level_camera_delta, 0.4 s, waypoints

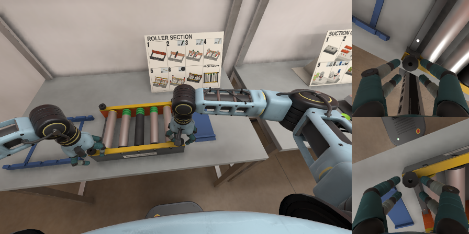R 23 514 268, 0 100 0, -98 0 21, 39, tips 18 -27 131, 19 27 131, -19 27 131, -19 -27 131. L -312 515 195, 0 100 0, 81 0 59, 38, tips 19 27 131, 19 -28 131, -19 -27 131, -19 27 131. Base. Camera 613, 0 81 58, 100 0 0

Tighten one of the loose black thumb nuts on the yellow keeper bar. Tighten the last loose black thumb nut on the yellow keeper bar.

R482499493500376500501t500500500i500501500m500500500r500500499 L507500518500372500499t500500500i500499500m500500500r500500500 B500500501
